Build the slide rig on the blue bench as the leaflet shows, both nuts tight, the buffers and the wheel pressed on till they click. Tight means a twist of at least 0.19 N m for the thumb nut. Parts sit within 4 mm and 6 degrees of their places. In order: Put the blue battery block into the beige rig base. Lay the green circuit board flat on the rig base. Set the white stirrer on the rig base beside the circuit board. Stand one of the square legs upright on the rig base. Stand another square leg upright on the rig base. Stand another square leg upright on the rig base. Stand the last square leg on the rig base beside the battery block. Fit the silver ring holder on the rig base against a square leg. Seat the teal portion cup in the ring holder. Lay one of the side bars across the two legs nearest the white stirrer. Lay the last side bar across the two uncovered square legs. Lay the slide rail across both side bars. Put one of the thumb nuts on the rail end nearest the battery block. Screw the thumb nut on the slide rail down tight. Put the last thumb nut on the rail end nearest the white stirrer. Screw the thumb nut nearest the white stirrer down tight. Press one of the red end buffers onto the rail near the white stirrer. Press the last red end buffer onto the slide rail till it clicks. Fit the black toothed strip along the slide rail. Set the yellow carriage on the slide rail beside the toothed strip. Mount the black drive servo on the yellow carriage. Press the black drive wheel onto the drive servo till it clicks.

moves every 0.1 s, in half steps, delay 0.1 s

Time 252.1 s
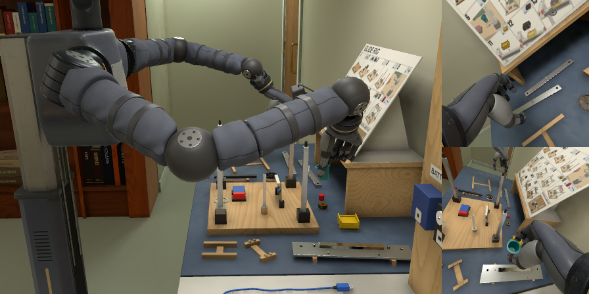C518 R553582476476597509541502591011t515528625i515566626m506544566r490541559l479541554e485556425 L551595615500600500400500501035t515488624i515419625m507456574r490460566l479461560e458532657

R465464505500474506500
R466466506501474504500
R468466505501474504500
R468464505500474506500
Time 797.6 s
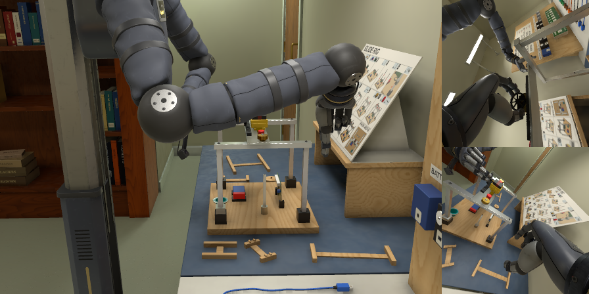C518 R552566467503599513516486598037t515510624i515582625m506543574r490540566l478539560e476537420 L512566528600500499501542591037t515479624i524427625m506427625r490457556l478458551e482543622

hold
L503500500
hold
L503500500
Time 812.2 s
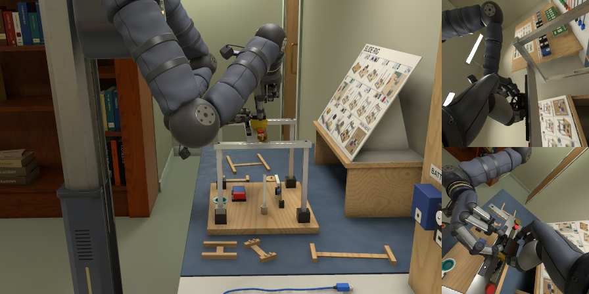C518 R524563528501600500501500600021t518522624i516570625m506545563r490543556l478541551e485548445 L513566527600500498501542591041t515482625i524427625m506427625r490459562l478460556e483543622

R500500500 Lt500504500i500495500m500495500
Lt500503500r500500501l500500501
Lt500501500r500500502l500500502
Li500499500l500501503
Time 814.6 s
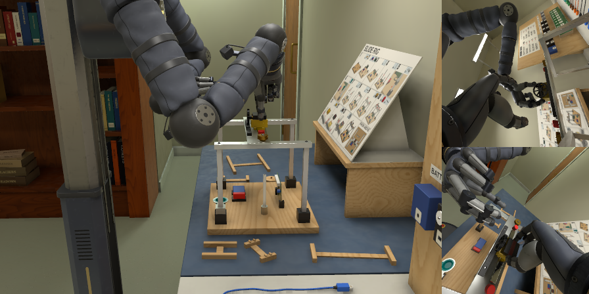C518 R524563528501600500501500600021t517522624i516570625m506545563r490543556l478541551e485548445 L501553539600501498501542591076t515499625i524408625m506408625r490460566l479461559e478535636

L492470531t500505500i500495500m500495500
L493470530t500504500i500496500m500496500
L495472528t500504500i500496500m500496500
Rt501528492 L498476525t500503500i500497500m500496500
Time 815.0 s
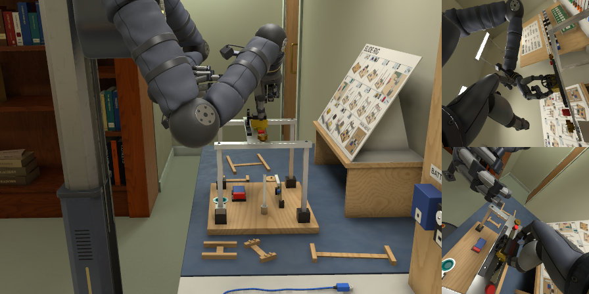C518 R524563528501600500501500600021t517522624i516570625m506545563r490543556l478541551e485548445 L500547546600501498501542591088t515505625i524401625m506402625r490460566l479461559e476529643

L499482518
L500488511m500499500
L500494506
hold
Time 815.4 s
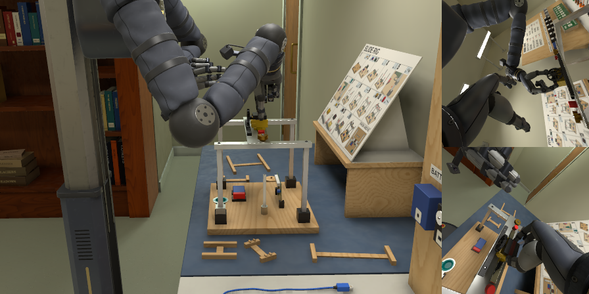C518 R524563528501600500501500600021t516522624i516570625m506545563r490543556l478541551e485548445 L499543550600500499501542591094t515507624i524399625m506399625r490460566l479461559e475526646

hold
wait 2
R499500499
Rt501521495i503479494
R499500499t500507499i500493499
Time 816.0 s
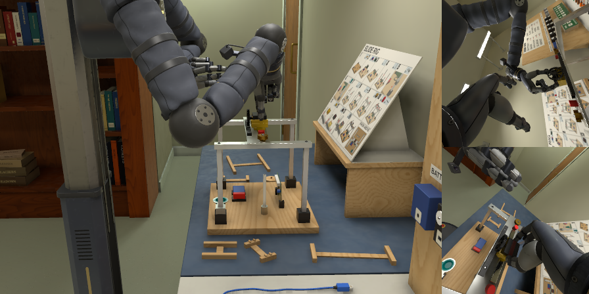C518 R524563528501600500501500600021t516521624i516570625m506545563r490543556l478541551e485548445 L499543550600500499501542591094t515507624i524399625m506399625r490460566l479461559e475526646

Rt500499500i500501500
Rt500498500i499502500
Rt500497500i500503500
Rt500496500i500504500
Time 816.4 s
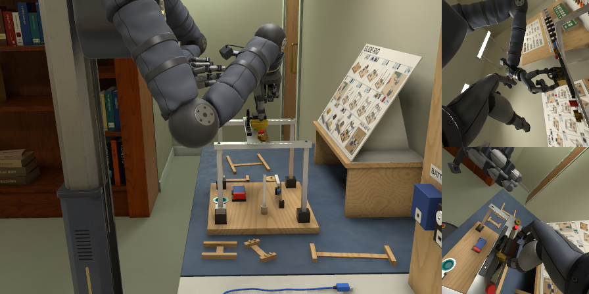C518 R524563528501600500501500600025t516518624i515573625m506545563r490543556l478541551e485548445 L499543550600500499501542591094t515507624i524399625m506399625r490460566l479461559e475526646

Rt500490500i500511500m500499505r500498503l500499503
Rt500492500i500509500m500500506r500497504
Rm500500506r500498507l501498506
Rm500500506l501499503
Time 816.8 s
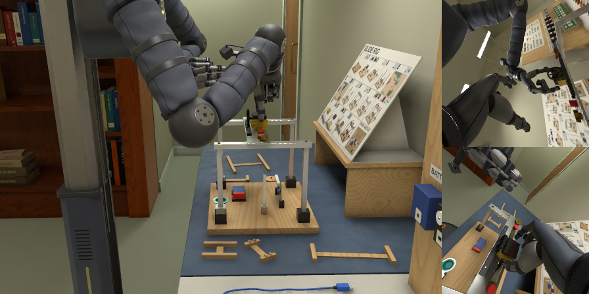C518 R524563527501600500501500600039t516510624i515583626m506544569r490540561l478540554e485548445 L499543550600500499501542591094t515507624i524399625m506399625r490460566l479461559e475526646

Rt499500500r500500504
Rm500500503l500500502
Rr500500502
hold
Rr500500501l500500502
R500494500
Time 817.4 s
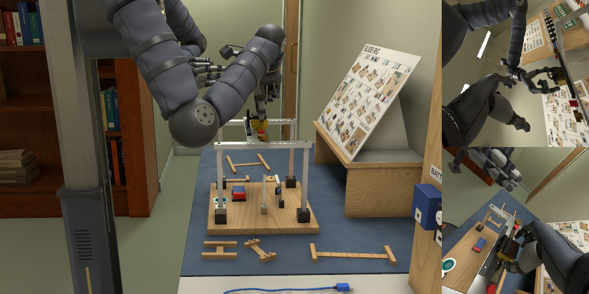C518 R524563527501600500501500600039t515510624i515583625m506544574r490540566l479539558e485548445 L499543550600500499501542591094t515507624i524399625m506399625r490460566l479461559e475526646

R499488499
R499482499
R500478500t500499500i499501500
R500474500
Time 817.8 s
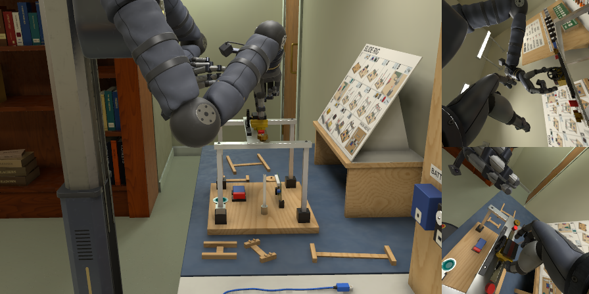C518 R523561527501600500501500600039t515510624i515583625m506544574r490540566l478539560e486547445 L499543550600500499501542591094t515507624i524399625m506399625r490460566l479461559e475526646

R499474499i500501500
R500474500e511498511
R500474500i500501500
R500478500i500501500
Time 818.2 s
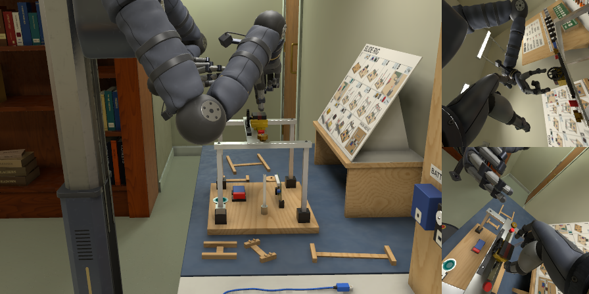C518 R523555527501600500501500600040t515509624i515584626m506544574r490540566l478539560e489547447 L499543550600500499501542591094t515507624i524399625m506399625r490460566l479461559e475526646

R500482500t500499500
R500486500
R500490500
hold
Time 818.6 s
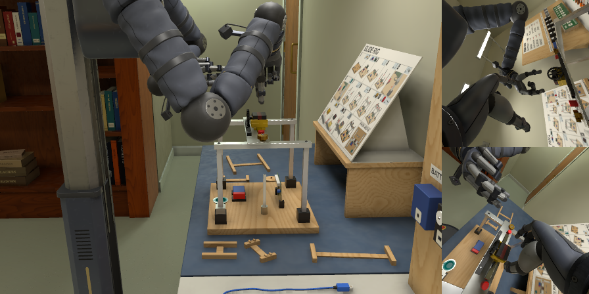C518 R523551527501600500501500600041t515508624i515585626m506544574r490540566l478539560e491546447 L499543550600500499501542591094t515507624i524399625m506399625r490460566l479461559e475526646

hold
hold
R500492489t500497500i500503500
R502482475t500495500i500505500
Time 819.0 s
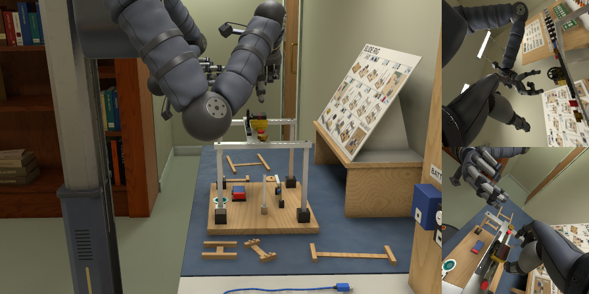C518 R523550526501600500501500600042t515508624i515586626m506544574r490540566l478539560e491545447 L499543550600500499501542591094t515507624i524399625m506399625r490460566l479461559e475526646

R508472457t500493500i500507500
R512468445t500496500i500504500
R513476432t500494500i500505500
R514486425i500504500
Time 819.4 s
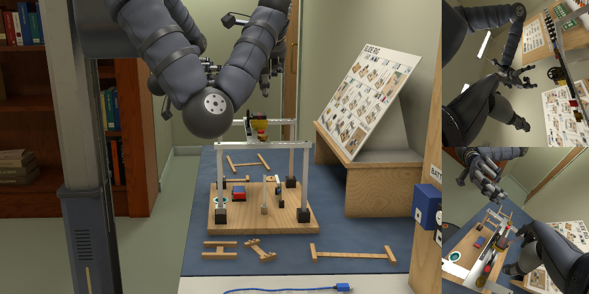C518 R526544515501600500501500600053t515501624i515593626m506544574r490540566l478539560e491542439 L499543550600500499501542591094t515507624i524399625m506399625r490460566l479461559e475526646

R514492425t500495500i500505500e481486454
R513492426t500496500i500504500e480486458
R513494429499500501500t500497500i500503500
R513496429t500496500i500503500
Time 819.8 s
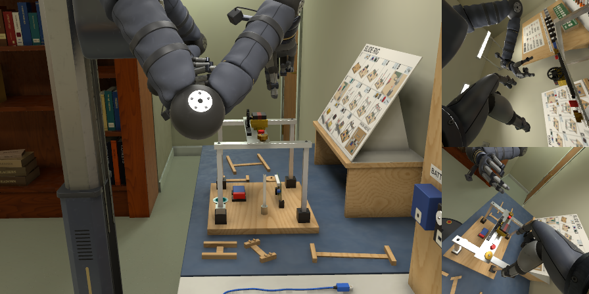C518 R529543499501600500502500600062t515494624i515600625m506544574r490540566l478539560e486539428 L499543550600500499501542591094t515507624i524399625m506399625r490460566l479461559e475526646

R510498429
R509494428t500496499i500503499
R510490426
R513488429t501497499i501505498
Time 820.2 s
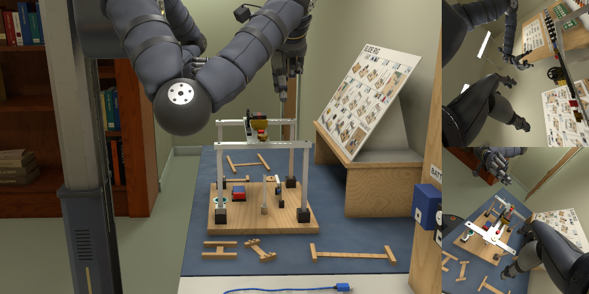C518 R531541483500600500501500600067t514490624i515601625m506544574r490540566l478539560e481534419 L499543550600500499501542591094t515507624i524399625m506399625r490460566l479461559e475526646

R513490438e484472465
R512492445e485464461
R509494459t500499500e488472469
R504498473
